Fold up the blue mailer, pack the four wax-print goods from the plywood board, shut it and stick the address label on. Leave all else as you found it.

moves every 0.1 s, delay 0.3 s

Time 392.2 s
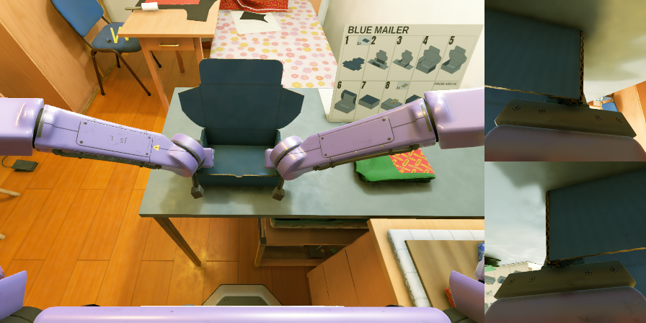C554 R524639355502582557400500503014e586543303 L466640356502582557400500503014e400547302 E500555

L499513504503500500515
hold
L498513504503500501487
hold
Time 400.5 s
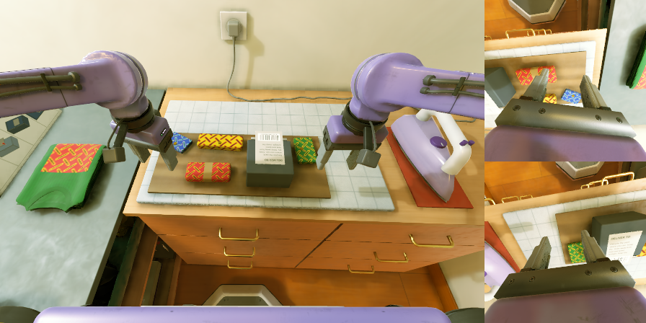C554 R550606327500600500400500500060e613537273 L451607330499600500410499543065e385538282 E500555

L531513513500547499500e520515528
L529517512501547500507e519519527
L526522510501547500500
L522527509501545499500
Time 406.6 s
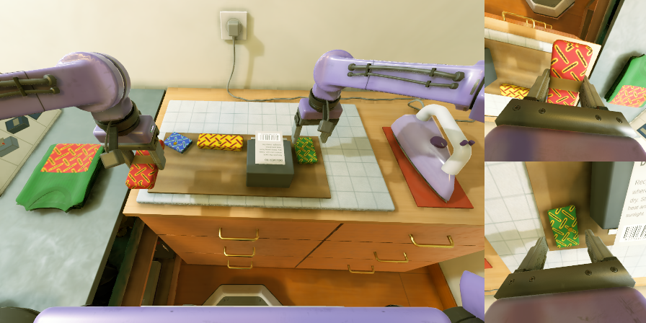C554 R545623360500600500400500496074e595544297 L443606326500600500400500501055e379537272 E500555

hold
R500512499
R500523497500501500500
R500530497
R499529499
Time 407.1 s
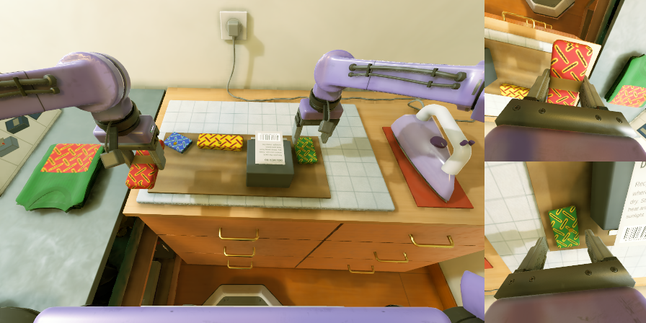C554 R545623359500600500400500496074e595544297 L443606326500600500400500501055e379537273 E500555

R499524499e501512505
R499517500
R500510499
R500504500500500501472
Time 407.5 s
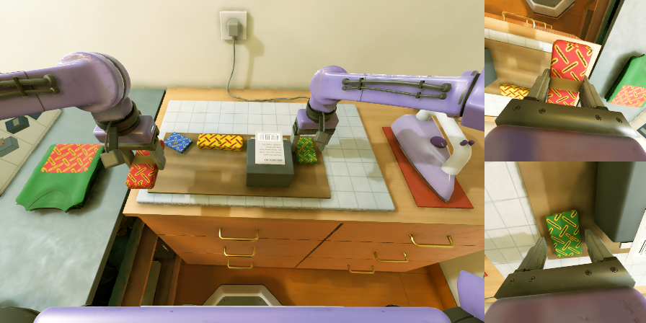C554 R545633359500600500400500497074e594547299 L443606326500600500400500501055e379537272 E500555

hold
hold
R500500500500500500500
hold
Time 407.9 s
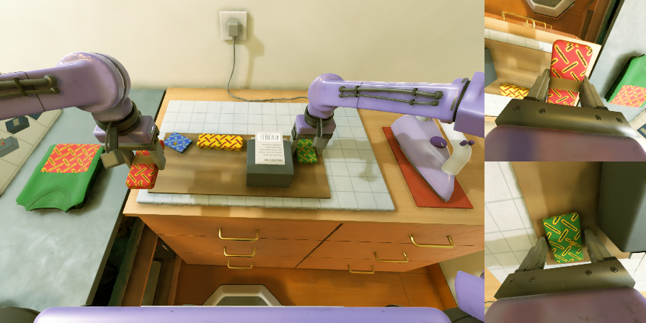C554 R545636359500600500400500497059e595549299 L443606326500600500400500501055e379537273 E500555

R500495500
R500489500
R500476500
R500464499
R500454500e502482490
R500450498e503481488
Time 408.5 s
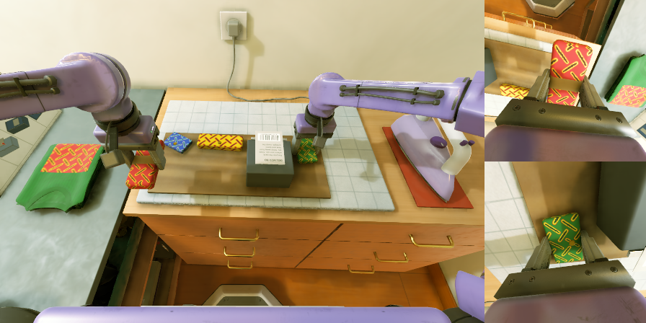C554 R545634359500600500400500497057e595548299 L443606326500600500400500501055e379537272 E500555

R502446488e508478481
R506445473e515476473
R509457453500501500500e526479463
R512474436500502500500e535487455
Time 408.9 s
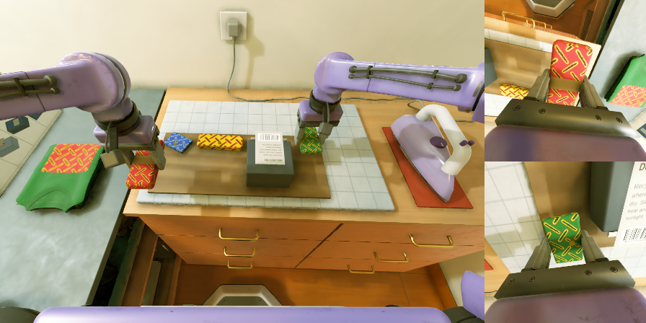C554 R545620359500600500400500497058e596541295 L443606326500600500400500501055e379538273 E500555

R515489424e540496451
R515496423499502500500e539503451
R511499443e527506465
R505500468
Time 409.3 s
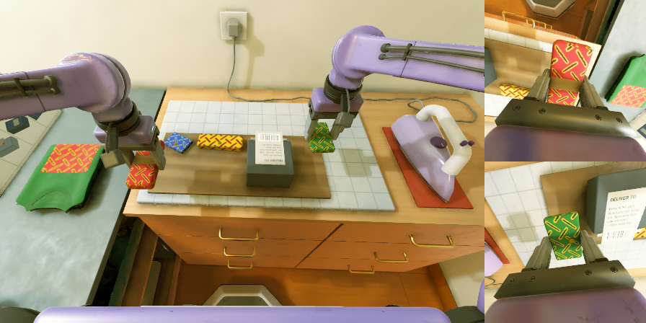C554 R547607347500600501400500498057e603536285 L443606326500600500400500501055e380538273 E500555

hold
hold
hold
hold
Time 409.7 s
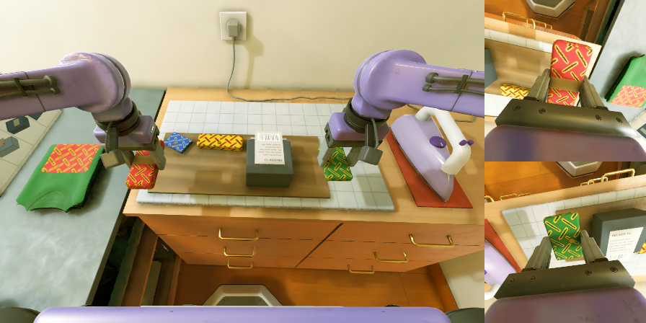C554 R551606327499600501400499500057e613537272 L443606326500600500400500501055e379538273 E500555

hold
hold
B500500503
B500500510
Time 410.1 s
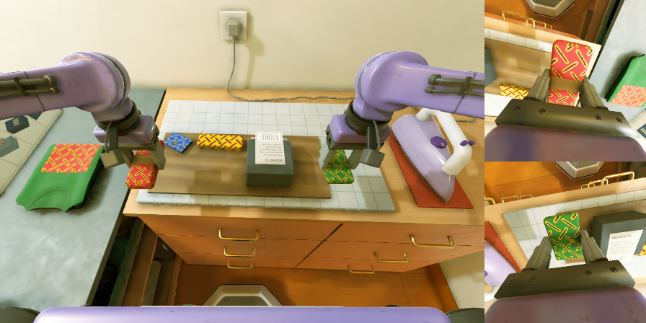C554 R551606326500600500400500500057e614537272 L443606326500600500400500501055e379537273 E500555

B500500518
B500500525
L499499500500499500500 B500500531
B500500538
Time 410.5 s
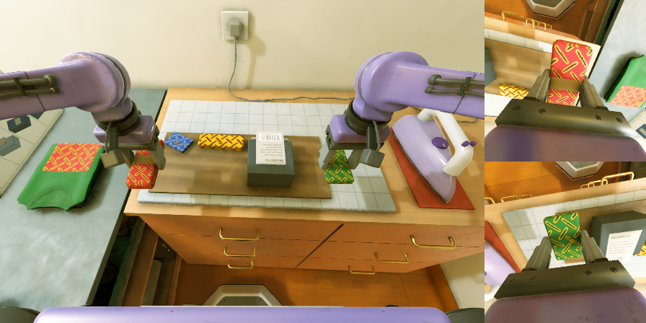C554 R551606326499600500400499500057e613537273 L443606326500600500400500501055e379537271 E500555

L499500500 B500500544
L499500499 B500500550
R499500500 B500500556
B500500561
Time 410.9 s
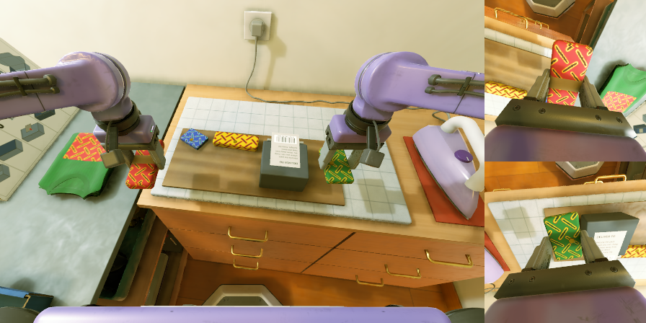C554 R551606326500600500400500500057e614537272 L443606326500600500400500500055e379537272 E500555

B500500566
R499499500 B500500570
B500500574
B500500577
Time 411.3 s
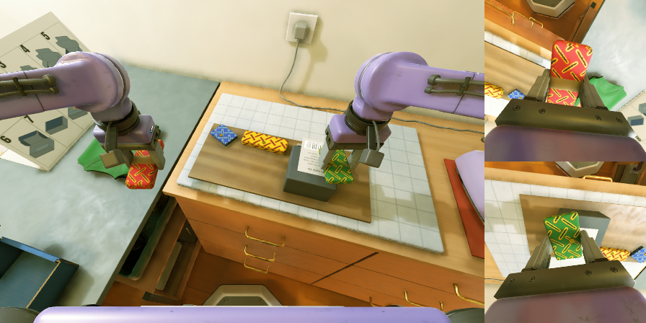C554 R551606327500600500400500500057e612537275 L443606326500600500400500500055e378537269 E500555

B500500580
B500500582
L499500499 B500500584
B500500585
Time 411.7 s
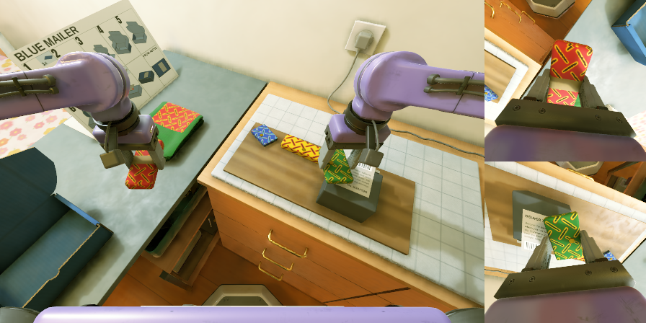C554 R550606327500600500400500500057e613537272 L443606326500600500400500500055e379537272 E500555

B500500585
B500500585
R500500499500499500500 B500500584
B500500583
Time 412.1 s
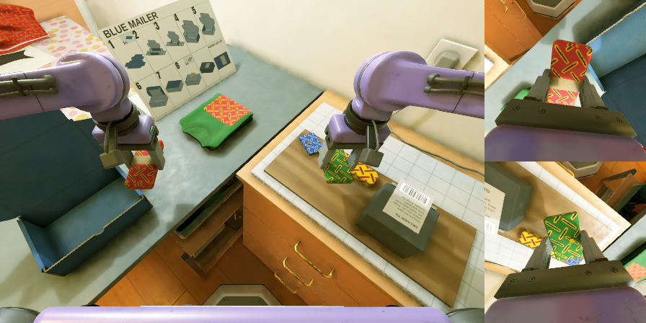C554 R550606327500600500400500500057e612537276 L443606326500600500400500500055e378538268 E500555

B500500581
B500500578
B500500575
L501499500 B500500571
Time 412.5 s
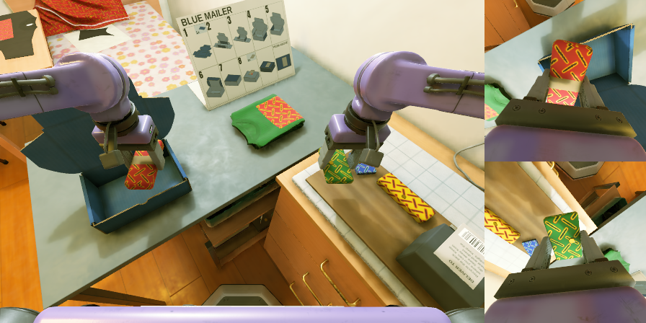C554 R550606327500600500400500499057e613537272 L443606326500600500400500500055e379538272 E500555

B500500567
B500500562
B500500557
B500500551
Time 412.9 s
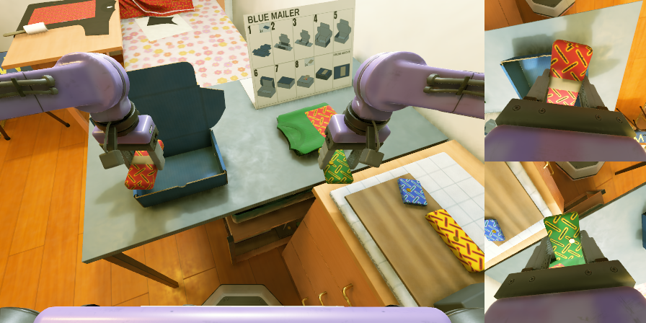C554 R550606326500600500400500499057e613537272 L443606326500600500400500500055e379538272 E500555

B500500545
R501500500500501500500 B500500539
B500500532
L501500500 B500500526
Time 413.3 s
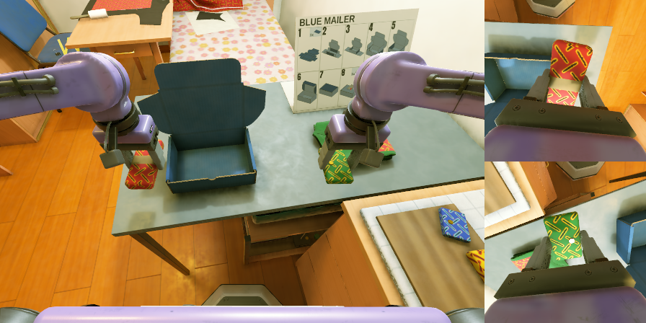C554 R550606326500600500400500499057e613537272 L443606326500600500400500500055e379537272 E500555

R501500499 B500500519
B500500512
L501499500
hold
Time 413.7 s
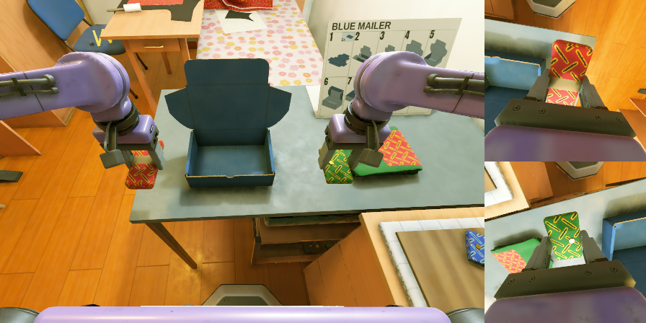C554 R551606327500600500400500500057e613537272 L443606326500600500400500500055e379537272 E500555

hold
L520502515 B500500500
L540504531
L557506543e555484552
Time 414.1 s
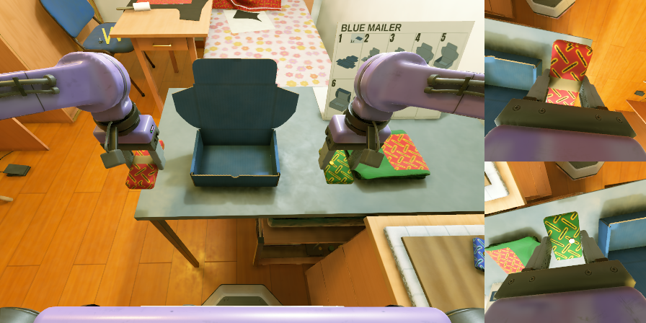C554 R551606326500600500400500500057e614537272 L443606326500600500400500500055e380537272 E500555

L564508548e560492554
L564513546e560501551
L559520542e557509546
L549528535
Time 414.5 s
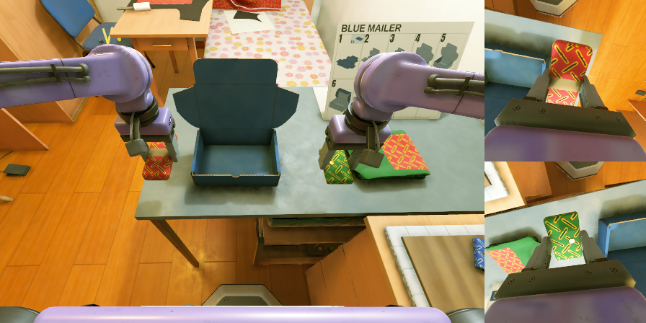C554 R551606326500600500400500500057e614537272 L455607335499600499400499499055e394532286 E500555

L538534528
L524542518
L512549510e514524519
L504554503e507526516
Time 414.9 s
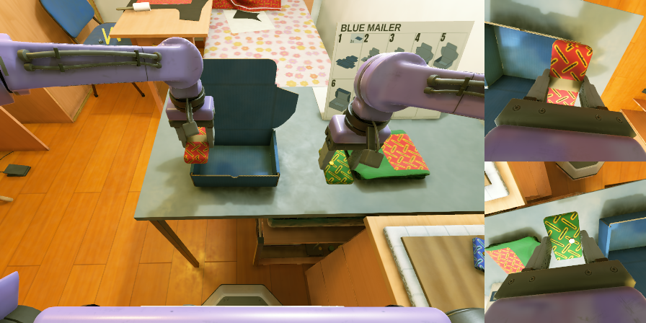C554 R551606326500600500400500500057e613537272 L473614348499600499400499500055e411536300 E500555

L500555500e505526514
L500549500e505523512
L500540500
L500525500
